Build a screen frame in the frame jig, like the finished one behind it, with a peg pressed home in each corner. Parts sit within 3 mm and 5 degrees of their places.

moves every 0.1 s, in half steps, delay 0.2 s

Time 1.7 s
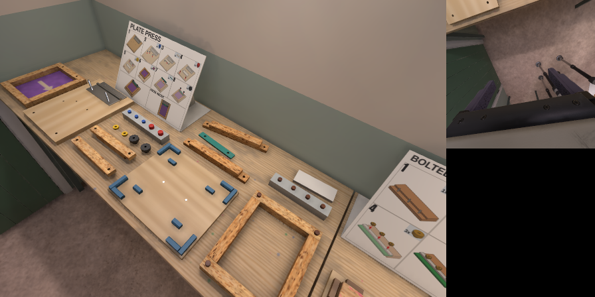C548 R341586337500600500577500436110e409560287

hold
B503499500
B512497500
B524494500
B536491499
B546489499
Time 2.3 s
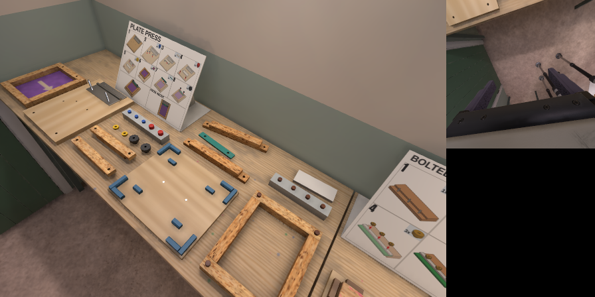C548 R344586340500600500577500436110e413560290

B555487499
B561485499
B565484499
B566483499
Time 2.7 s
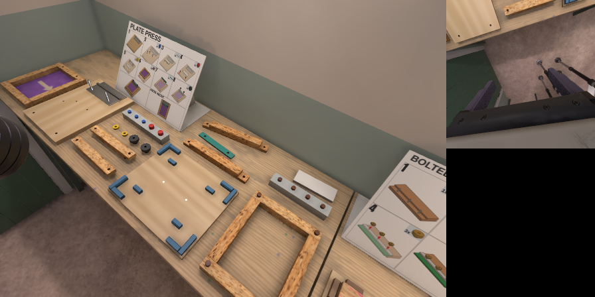C548 R363586353500600500577500436110e431560303

B566484499
B562485499
B557486499
B549487500
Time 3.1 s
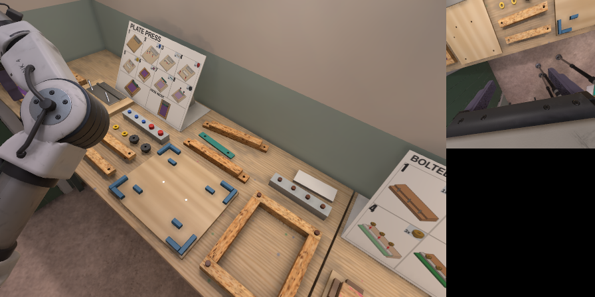C548 R384586367500600500576500435110e448560315

B540490500
B529493500
B517496499
hold
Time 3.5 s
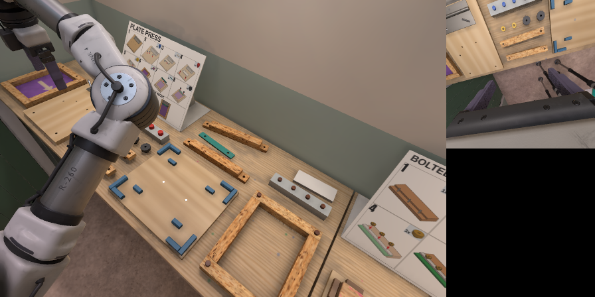C548 R400586379500600500576500435110e466560327

hold
hold
hold
hold
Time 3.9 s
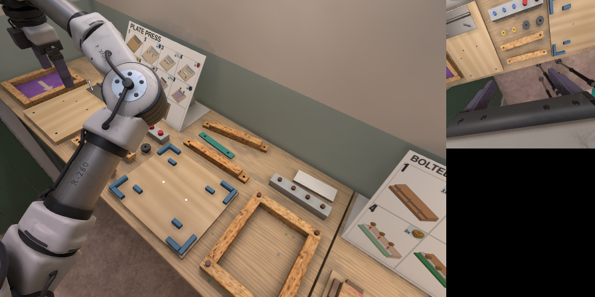C548 R402586380500600500576500435110e470560330

hold
hold
R513504502500508500500
R527506503500518500500
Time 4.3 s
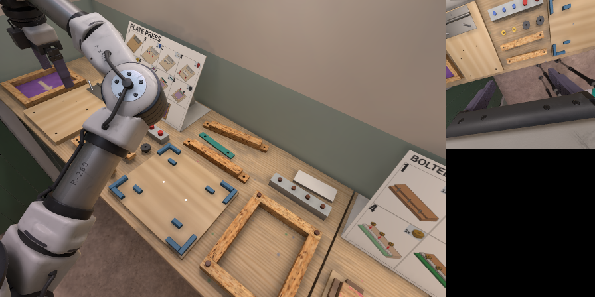C548 R402586380500600500576500435110e470560330

R539508505500526500500
R547510504500530500500
R552514504500532500500
R554516503500534500500
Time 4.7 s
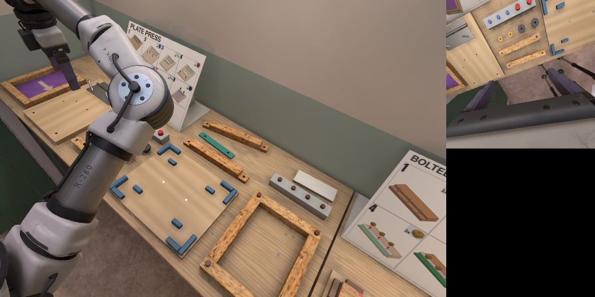C548 R408587381500600500567500426110e473560328

R552516504500536500500
R551514506500536500500
R551514506500536500500
R552512504500536500500
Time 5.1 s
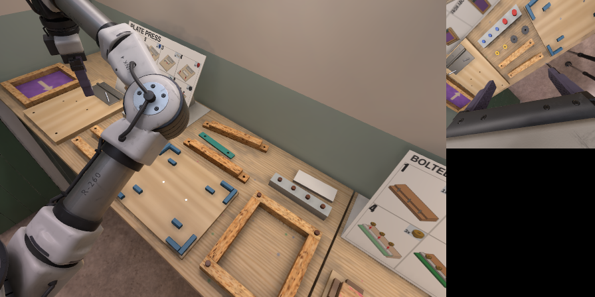C548 R420591382500600500544500410110e482561322

R552512504500536500500
R553512506500534500500
R556514506500534500500
R556514506500536500500
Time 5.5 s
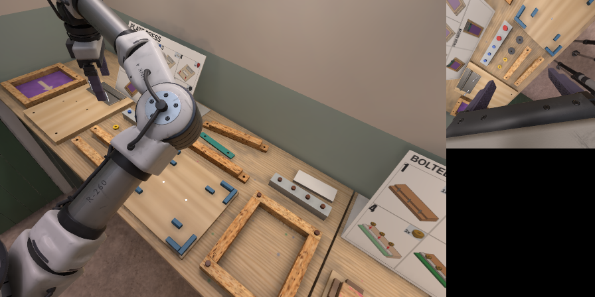C548 R431593383500600500519500402110e487561317

R553514506500536500500
R553512506500536500500
R553512506500536500500
R556514506500536500500
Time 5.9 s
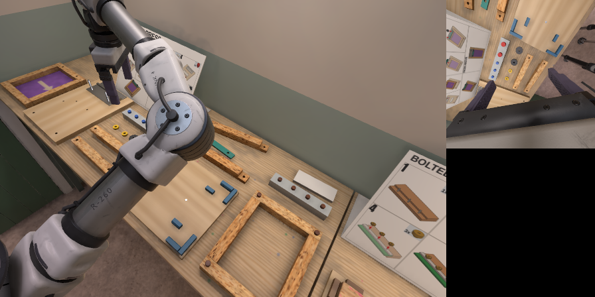C548 R441596384500600500497500400110e491562314

R556514506499534499500
R553512506499534499500
R551510506500534500500
R551510506500534500500
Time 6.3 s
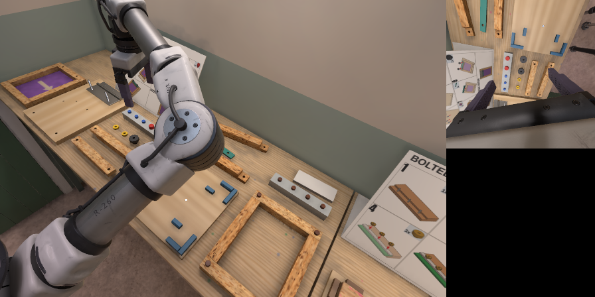C548 R454599386500600500469500405110e495562309

R548510506500532500500
R544510504501528499500
R541510504501526499500
R535508503500522500500
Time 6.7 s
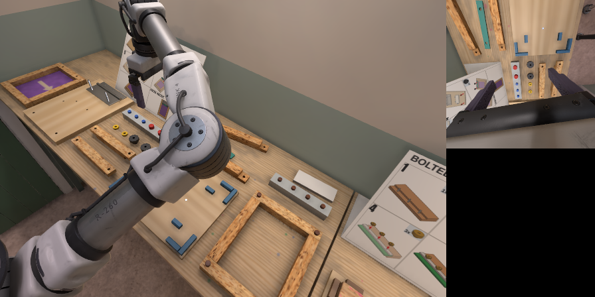C548 R464601387500600500448500415110e498562305

R528506504500518500500
R521506503500514500500
R513504499500508500500
R506502500500504500500
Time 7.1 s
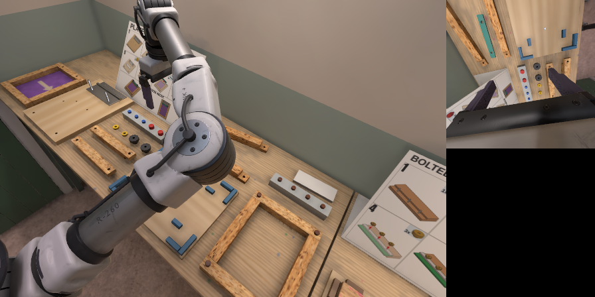C548 R470602387500600500437500423110e499563304

R500500500
hold
hold
hold
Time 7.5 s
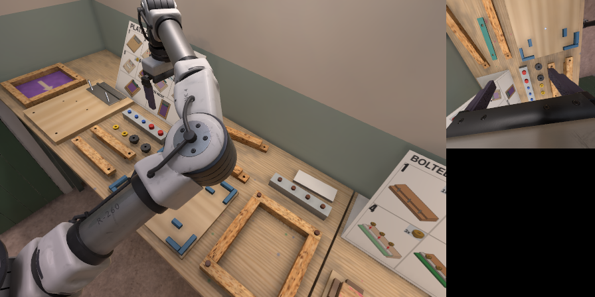C548 R470603387500600500435500424110e499563304

R519506507500496500494
R540512515500492500484
R555520523500490500500
R563524529500488500475
R573530531500488500500
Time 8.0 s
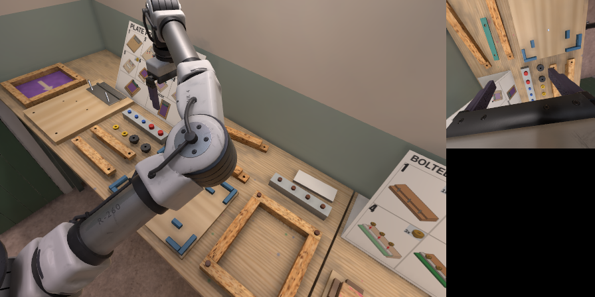C548 R474604389500600500437500422109e500564304

R580534530500488500491
R579542532501488499500
R573548534501488499493
R567552534501488499500
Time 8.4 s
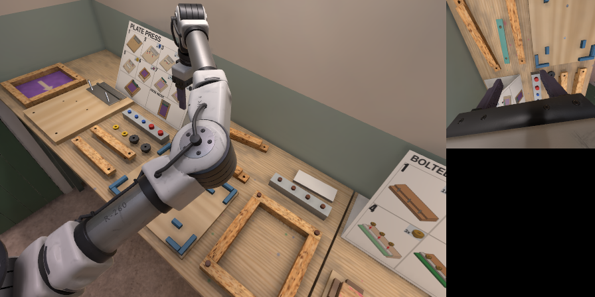C548 R489610395499600500444499417075e500570307

R566554529500490500494
R568556528500492500500
R566562527501494499500
R562566525501496499500
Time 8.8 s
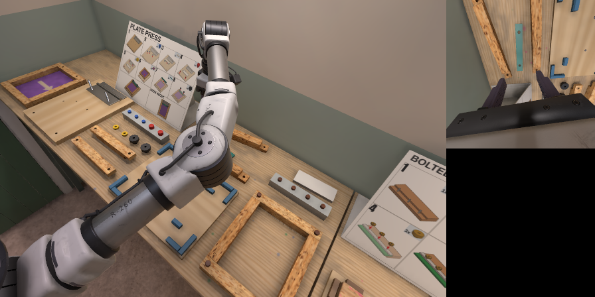C548 R505621402499600500452499412062e499579314

R558570520500496497500
R554572519
R547574517501498499503
R536570513
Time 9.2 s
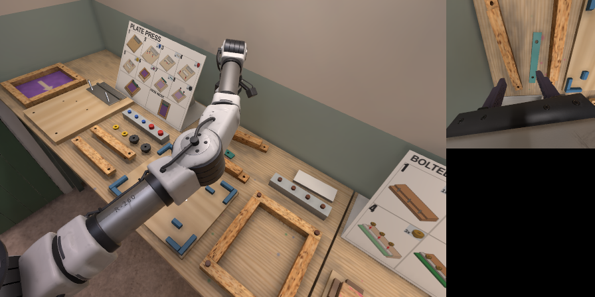C548 R518635406500600499455499411062e496587320

R525566507
R513560502
R506556500500502500495
R500548500
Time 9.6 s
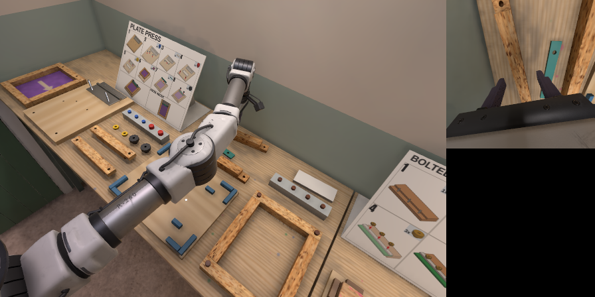C548 R525649408500600500455500411065e494595323

R500538500
R499522499501500499505
R500508500
R500500500
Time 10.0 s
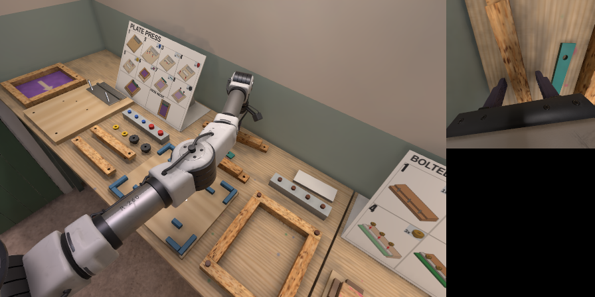C548 R525658408500600500455499411060e494598323

hold
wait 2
R500500500500500500460
R500500500500500500460
R500500500500500500460
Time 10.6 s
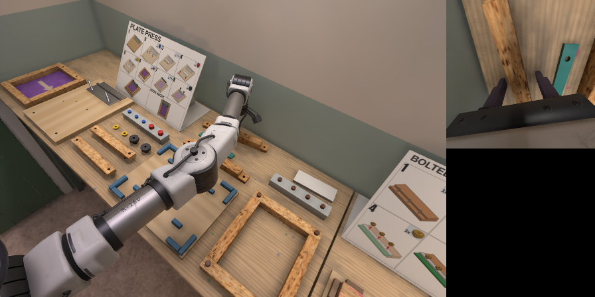C548 R525659408500600500455500411060e495599323

R500500500500500500460
R500500500500500500464
hold
hold
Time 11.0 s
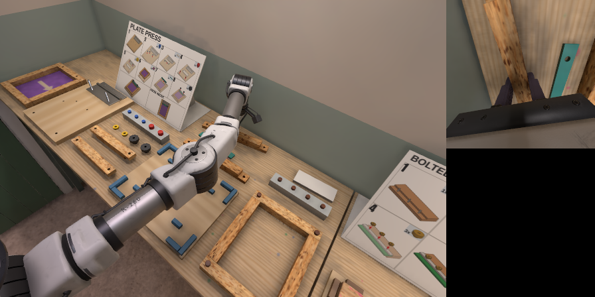C548 R525659408500600500455500411030e495599323

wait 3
R500478500
R500454497
R491434487500502500500
R480432472500504500500
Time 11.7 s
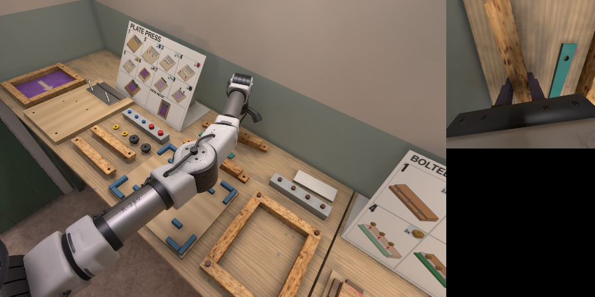C548 R525655408500600500455500411029e496596322

R467440457499506501500
R456454445499510501500
R447474435499510501500
R442488429500510500500
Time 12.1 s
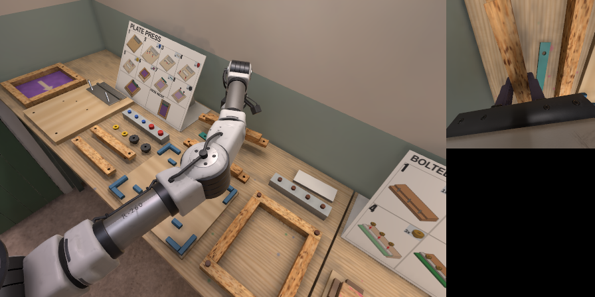C548 R520644402500600500452500412029e501590315

R442496426499510501500
R444496424499510501500
R446496425500508503500
R446498425500508503500
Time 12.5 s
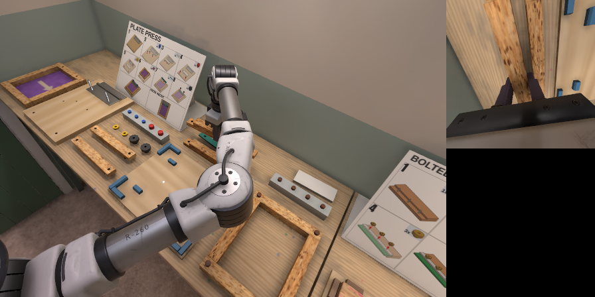C548 R507641386501600500445501417029e512585295

R450498432499506501500
R454498439499506501500
R459498448
R462498454499504501500
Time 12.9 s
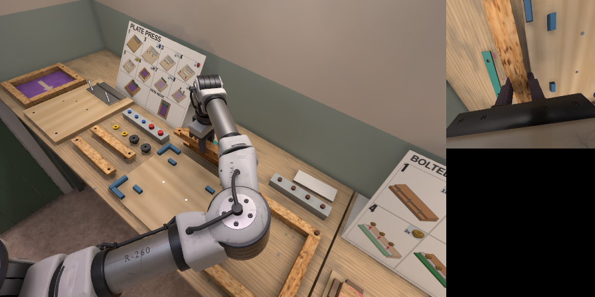C548 R497641371501600500441500419029e515582283

R467498460500504500500
R474500467
R486500481
R495500494
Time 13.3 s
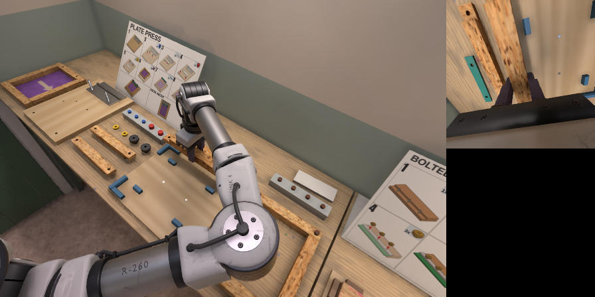C548 R490641363501600500439501421029e517581276

hold
hold
hold
R500504500
R501508499
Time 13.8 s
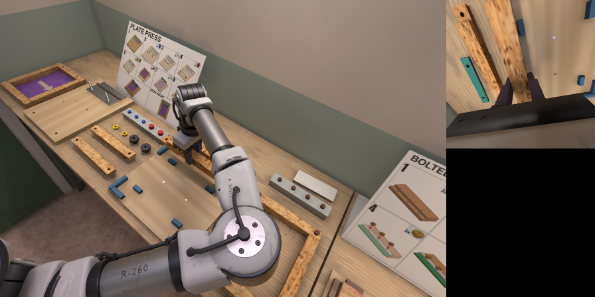C548 R490641362500600500439500421029e517581276

R501510499
R500510500499502501500
R500512500
R500512500
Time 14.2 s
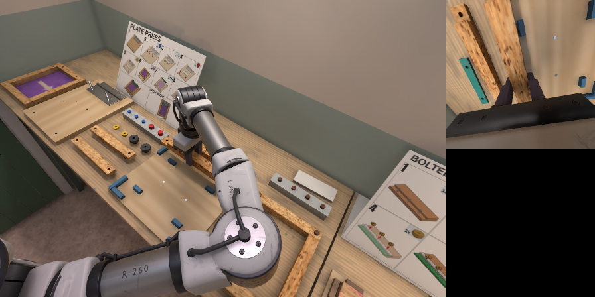C548 R490643362500600500439500421029e517581276

R500512500
R500510500
R500510500
R501510499
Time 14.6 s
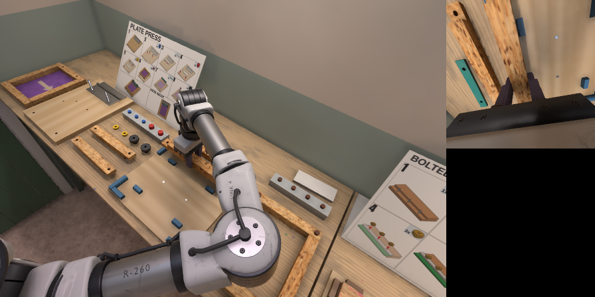C548 R490646362500600499438499421029e517583276

R501510499
R500510500
R500510500
R500512500
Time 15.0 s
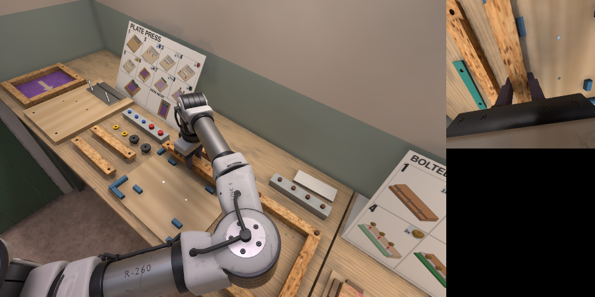C548 R490648362500600499438499421029e517584276

R500510500
R499510501
R499510501
R499510499
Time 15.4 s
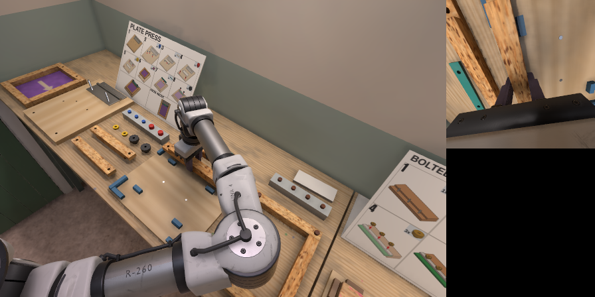C548 R490650362500600499438499421029e518585277

R499510499
R500510500
R500510500
R501510499
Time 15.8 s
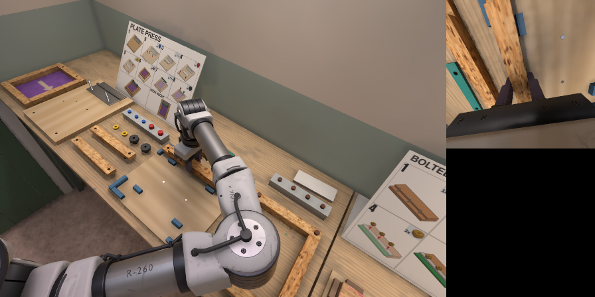C548 R490653362500600499438499421029e518586277

R500510500
R500510500
R500510500
R499508499
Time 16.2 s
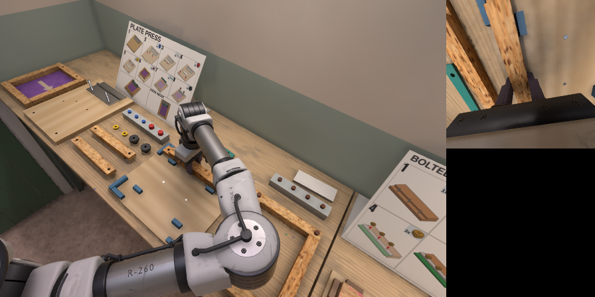C548 R490655362500600499438499421029e518587277

hold
R499502499
hold
hold
hold
R499502499499500501520
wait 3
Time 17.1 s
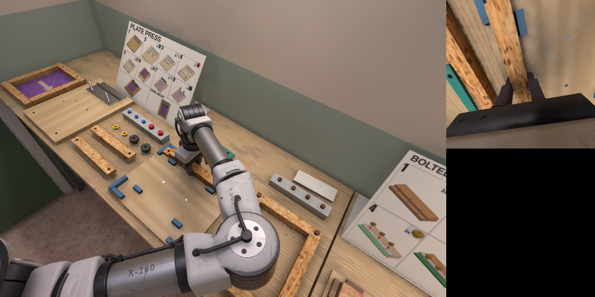C548 R490656362500600500438500421029e518588277

R500502500500500500500
hold
hold
hold
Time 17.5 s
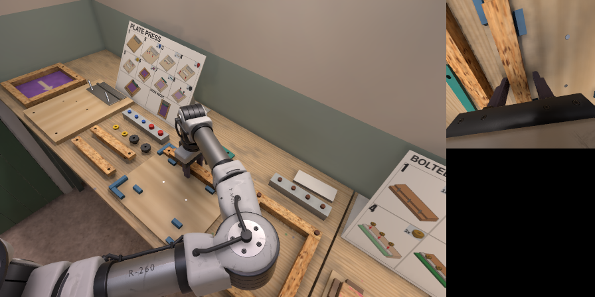C548 R490656362500600500438499421049e518588277

R500486500
R500470500
R505458503
R512454508
R527462519
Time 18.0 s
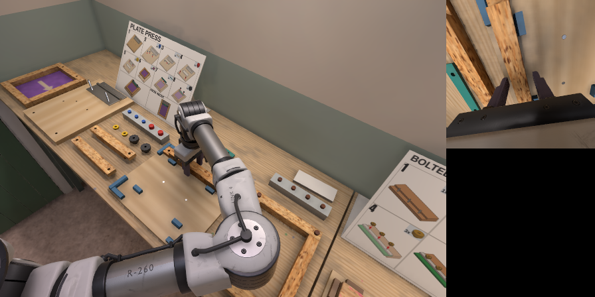C548 R490651362500600500438499421049e518586276

R539472532
R547486541
R547498544500498500500
R549512540
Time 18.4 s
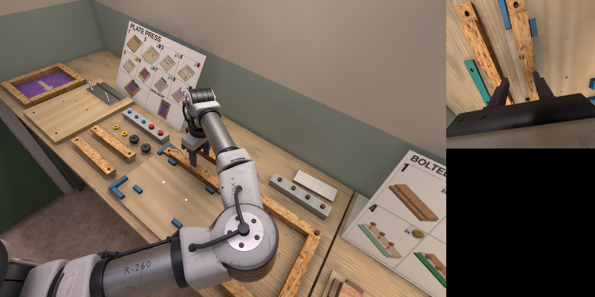C548 R497645368499600499438499421049e517584280

R546520537501496499500
R535530528
R521536521501498499500
R511538512
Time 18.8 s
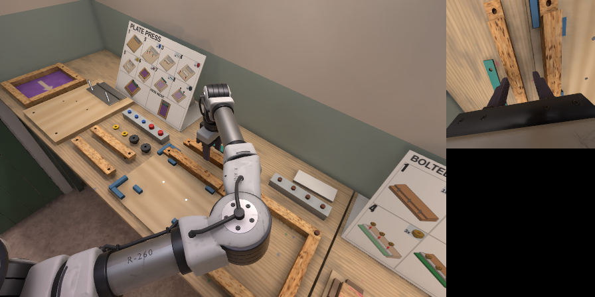C548 R506649375499600500440499420049e516587285

R501538507
R499534501
R500528500
R500516500
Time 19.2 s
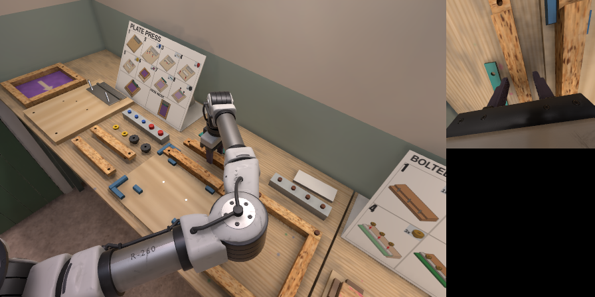C548 R507656377500600500440500420049e516591287

hold
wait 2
R500500500500500500460
R500500500500500500460
R500500500500500500460
